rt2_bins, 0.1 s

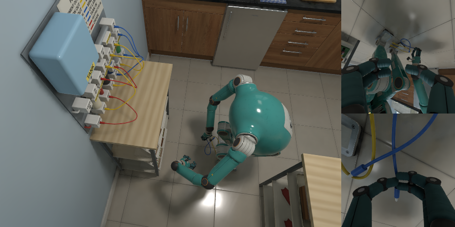R 248 -119 95, 0 2 -100, 88 48 1, 0, tips 0 -8 130, 12 4 132, -12 3 131. L 377 211 361, -54 -46 -71, 71 -70 -9, 26, tips 0 22 129, 12 -21 130, -12 -21 130. Base. Camera 475 748 2109, 7 -48 -88, -99 -15 0

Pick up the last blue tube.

0 130 125 128 128 128 128 255 128 128 128 128 128 128 128 128 128 128 128 128 128 128 128 202 128 128 128 128 128 128 128 128 128 128 128 128
